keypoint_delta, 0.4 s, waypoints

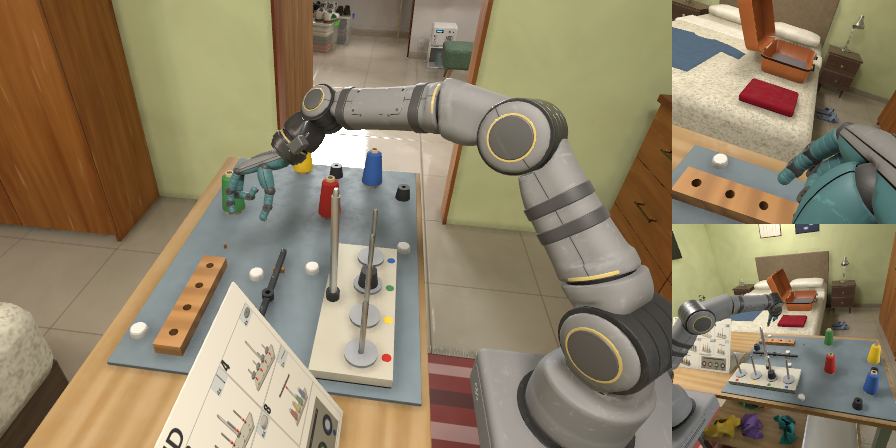R -140 435 627, -14 88 -46, -95 1 31, 30, tips 12 10 105, 13 69 106, 5 36 63. Base. Camera 662, 2 59 81, 100 -3 0

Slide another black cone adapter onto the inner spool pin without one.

R450532406510500502508499493t500500500i500500500m500500500 B500501500
